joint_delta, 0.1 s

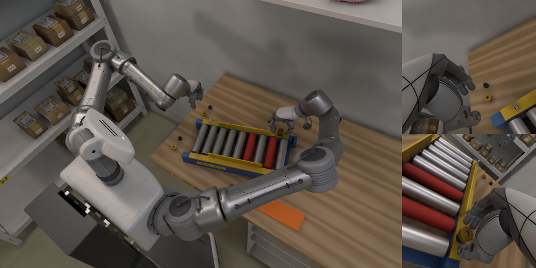R joints 88 60 -107 66 -27 68 82, 669 -256 97, -1 -1 -100, -15 99 -1, 38, tips 14 24 134, 25 78 135, 7 77 135, -11 44 71. L joints 92 55 -82 136 62 -97 118, 560 109 181, 0 1 -100, -95 -31 0, 39, tips 14 -23 134, 26 -77 135, 7 -78 136, -11 -43 71. Torso joints 630. Base. Camera -41 -505 1103, 41 43 -80, 59 -80 -12

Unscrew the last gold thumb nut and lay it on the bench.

R514556477602501338652499t500500500m500500500r500500500 L499499498499497500500500t500500500m500500500r500500500 T501 B500500500
